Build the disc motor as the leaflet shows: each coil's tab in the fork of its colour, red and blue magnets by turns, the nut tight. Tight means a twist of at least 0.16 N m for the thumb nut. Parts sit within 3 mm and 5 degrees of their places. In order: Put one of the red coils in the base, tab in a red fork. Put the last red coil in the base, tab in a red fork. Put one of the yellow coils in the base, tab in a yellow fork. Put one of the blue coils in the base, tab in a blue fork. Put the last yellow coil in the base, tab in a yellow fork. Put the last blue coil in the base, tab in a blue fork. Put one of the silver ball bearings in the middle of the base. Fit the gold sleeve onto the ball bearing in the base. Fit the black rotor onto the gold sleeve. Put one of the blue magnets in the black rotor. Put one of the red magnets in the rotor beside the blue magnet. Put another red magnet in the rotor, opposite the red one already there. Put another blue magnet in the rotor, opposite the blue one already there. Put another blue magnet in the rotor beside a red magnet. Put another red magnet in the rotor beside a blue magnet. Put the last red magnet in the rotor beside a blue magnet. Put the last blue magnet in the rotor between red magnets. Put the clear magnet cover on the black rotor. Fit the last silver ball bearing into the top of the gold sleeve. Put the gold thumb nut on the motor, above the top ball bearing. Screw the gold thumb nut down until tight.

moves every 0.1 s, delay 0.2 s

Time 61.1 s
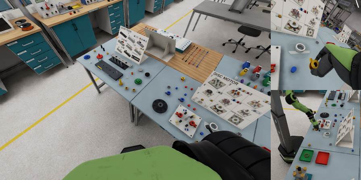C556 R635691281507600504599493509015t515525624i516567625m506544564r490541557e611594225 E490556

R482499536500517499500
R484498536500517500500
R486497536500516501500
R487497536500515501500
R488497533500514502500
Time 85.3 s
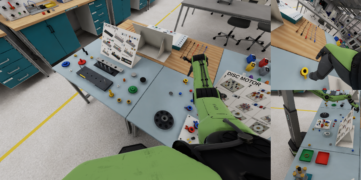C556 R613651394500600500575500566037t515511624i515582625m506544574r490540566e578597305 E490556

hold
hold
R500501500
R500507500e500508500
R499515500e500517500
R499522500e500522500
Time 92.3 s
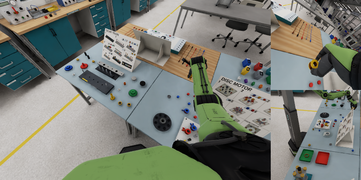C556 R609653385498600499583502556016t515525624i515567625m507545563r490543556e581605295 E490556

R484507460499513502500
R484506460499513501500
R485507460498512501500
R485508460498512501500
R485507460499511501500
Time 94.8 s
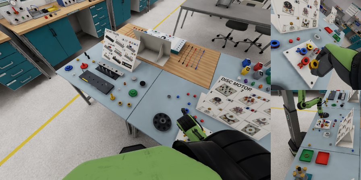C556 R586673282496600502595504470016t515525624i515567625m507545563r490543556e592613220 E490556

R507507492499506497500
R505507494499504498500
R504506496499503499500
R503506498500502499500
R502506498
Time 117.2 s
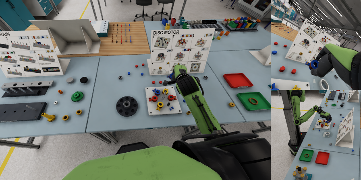C556 R559617355504591542524459588016t515524624i515566625m507545563r490543556e588618260 E490556

R505500488503492502500
R501499488501490501500
R499499490499488500500
R498500494498487498500
R498500497497486495500
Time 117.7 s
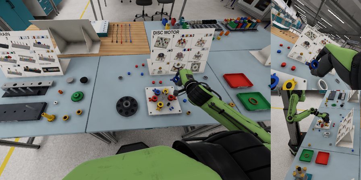C556 R562617348494588547508453588016t515524624i515566625m507545563r490543556e617587252 E490556

R499499500497486492500
R499499503498486491500
R500499505499486491500
R501499507499487490500
R502498509499487490500
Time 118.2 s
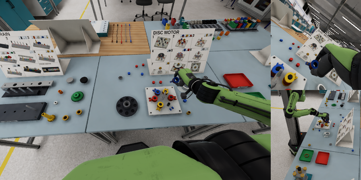C556 R561617348495591542478458588016t515524624i515566625m507545563r490543556e625562260 E490556

R502498510499486491500
R503497511499485493500
R503498510498486496500
R502499509497487499500
R502499508496488501500
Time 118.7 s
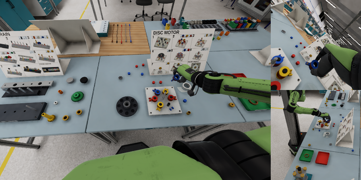C556 R563617353498592539451465580016t515524624i515566625m507545563r490543556e623545270 E490556

R503499507495489503500
R504499504495490505500
R504499500494491505500
R503499497493490504500
R503500494493489503500
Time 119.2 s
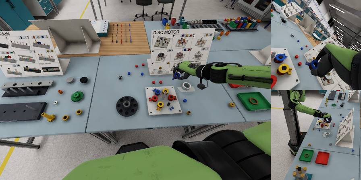C556 R564616355485595529437468571016t515524624i515566625m507545563r490543556e621537275 E490556

R503500492494488503500
R503500490495486501500
R503501489495484498500
R502501489496484497500
R500502488497484497500
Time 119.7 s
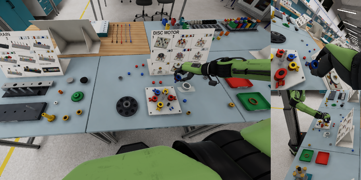C556 R566617350477596514422474556016t515524624i515566625m507545563r490543556e618533279 E490556

R499502487497484497500
R499502486497483497500
R498501486498483497500
R497501485498483498500
R496501484497484499500
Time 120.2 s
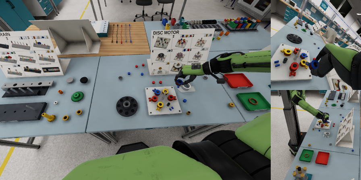C556 R566618342481598502407481531016t515524624i515566625m507545563r490543556e614527286 E490556

R496502484497484499500
R496502483498483500500
R494503482498483500500
R493505482498483500500
R491506482498483500500
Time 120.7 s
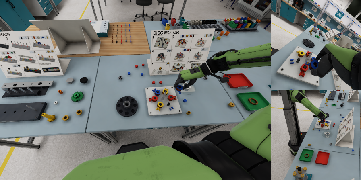C556 R564619333482598493402483501016t515524624i515566625m507545563r490543556e608524293 E490556

R490508481499483500500t503521494i503480494
R488509482500484499500
R487509482501485498500
R486510484502486497500
R485510489504489496500
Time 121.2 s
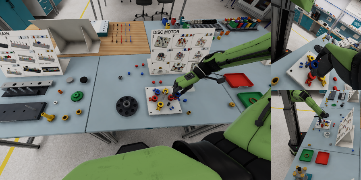C556 R559623323487598487406484471016t516524624i515566625m507545563r490543556e600522301 E490556

R486510493505492496500
R489510496506495496500
R493511497505497496500
R495510498505499497500
R496508499504501497500
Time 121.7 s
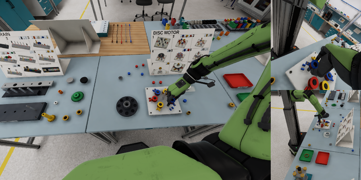C556 R553630319496600495410494457016t516525624i515566625m507545563r490543556e593519307 E490556

R497506500503501498500
R498505500503501498500
R499504500
hold
hold
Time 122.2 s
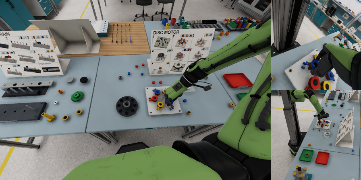C556 R552633319501600501409501458016t516525624i515566625m507545563r490543556e592520308 E490556

hold
R499503500e500503500
R499509500e500509500
R499515500e500515500
R500518500e499517500
R500515500e499514500
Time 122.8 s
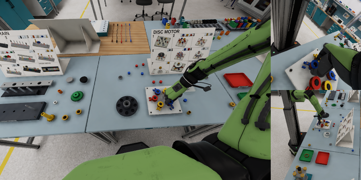C556 R552633319500600501409501458016t516525624i515566625m507545563r490543556e592521308 E490556

hold
R499501500501500500500
Rt500520494
hold
hold
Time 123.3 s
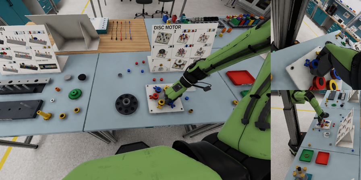C556 R552633319500600501409501458016t517525624i515566625m507545563r490543556e592520308 E490556

Rt500511497i502489497
Rt500501500i500499500
Rt500499500i500501500
Rt500498500i500503500
Rt500497500i500503500
Rt500496500i500504500
Rt500497500
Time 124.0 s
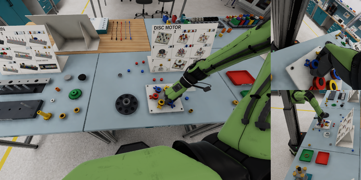C556 R552633319500600501409501458020t517522624i515569625m507545563r490543556e592520308 E490556

Rt500499500i500504500
Rt500501500i500504500
Ri499505500
Ri499505500
hold
Ri499505500
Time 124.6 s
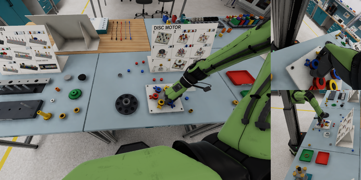C556 R552633319500600501409501458022t517520624i515570625m507545563r490543556e592520308 E490556

R499500500
Ri499506501
R499499500
R499495500e499495501
R499489500i500506500e499489501
R499483500i500504500e499483501
R500479499i501500500m500500501e499480500
R500474499m500500502r500499502e499476500
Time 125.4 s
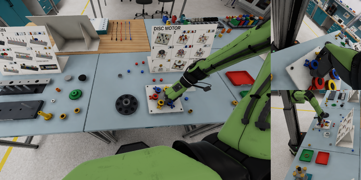C556 R552633319500600501409501458025t517520624i515576625m507545563r490543556e592519308 E490556

R500472500t499500500i500498500m500499505r500499505e500475499
R501474499i500498500m500500506r500497506e500477500
R501477499m500500506r500498506e500478500
R501476499m499500506r500499505e499478500
R501476499m499499505r500500504e499478500
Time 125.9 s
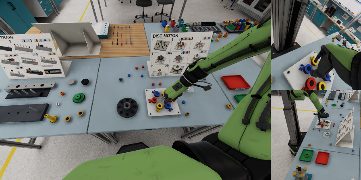C556 R552632319500600501409500458024t516520624i515575626m507544567r490541560e592519308 E490556

R501477499t499499501e499478500
R501476499e500478500
R501477499t499500500e500478500
R501477499e499478501
R501476499e499477500
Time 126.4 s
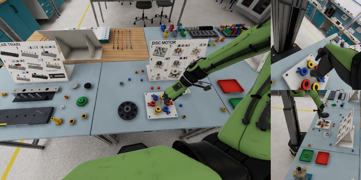C556 R552632319500600501409500458024t515519625i515574626m506543574r490540566e592518308 E490556

R501475499e499477500
R501476499e499478500
R501478499e499478501
R501481499e499480501
R501486499e499484502
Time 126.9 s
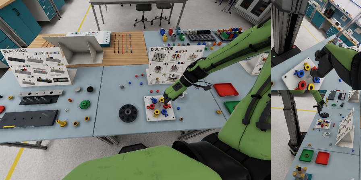C556 R552632319500600501409500458023t515520624i515574626m506543574r490540566e592518308 E490556

R500493499e499492501
hold
hold
hold
hold
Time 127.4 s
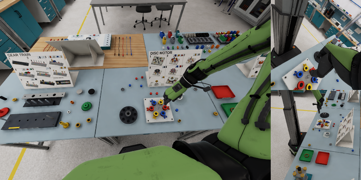C556 R552633319501600501409501458023t515520624i515574626m506543574r490540566e592520308 E490556

hold
Rt500496501i500505501m500500505
Rt500487501i501511501m499505522
Rt500476500i503523500m499527543
Rt500474499i505525498m499552545
Rt500479498i505516499m501553529
Ri506510498m501536510
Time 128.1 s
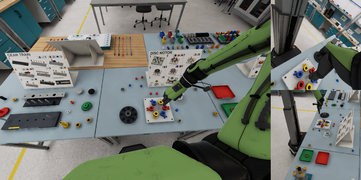C556 R552633319501600501409501458067t515499625i518596626m505566617r490540566e592520308 E490556

Rm501519500
hold
hold
hold
hold
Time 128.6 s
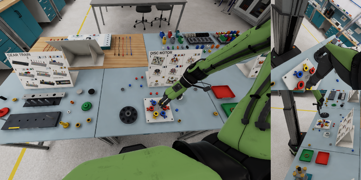C556 R552633319501600501409501458096t515488623i524606624m506606625r490540566e592520308 E490556

B500500509
B500500525
B500500543
B500500556
B500500564
R499499500 B500500566
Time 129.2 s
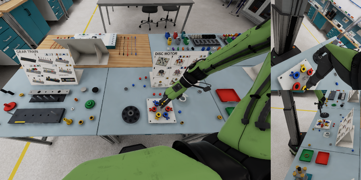C556 R552633319500600501409501458096t515488623i524606624m506606625r490540566e589520310 E490556

B500500563
B500500554
B500500542
B500500525
hold
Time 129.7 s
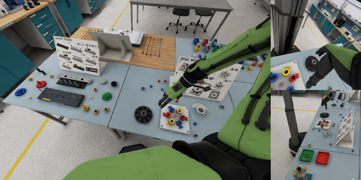C556 R552633319500600501409501458096t515488623i524606624m506606625r490540566e591519309 E490556

R501500499
hold
hold
hold
R500501500500502500500t500506502i500497501m500497500
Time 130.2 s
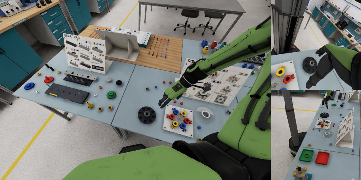C556 R552633319500600501409501458096t515488623i524606624m506606625r490540566e592520308 E490556

R501502500501504501500t500516501i500489501m500489500
R503503501502508502500t500516501i500489501m500488500
R504504502502511502500i500488500m500488500
R505505502503513502500t500510500i500489500m500488500
R504506502503515503500t500507500i500489500m500488500
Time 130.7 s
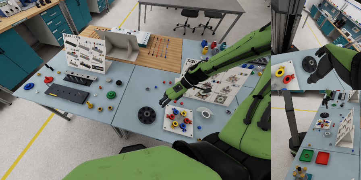C556 R553634319499600503406500466077t515503625i524595626m506596625r490540566e597522304 E490556

R504507502503516503500t500507500i500489500m500489500
R504507501503516503500t500505500i500496500m501495500
R505507501503516504500i500496500m501496500
R505506502503516504500t500505500
R504505502503516504500t500501500
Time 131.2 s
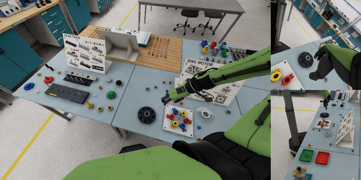C556 R555638321495599509400496494053t515512624i524581626m506581625r490540566e610530293 E490556

R503505502503516504500t500505500i500497500m500497500
R503505503503516504500t500499500i500500499m499500500
R503504503503516504500i500501500
R503504504503516504500
R503504504503515504500m500501500
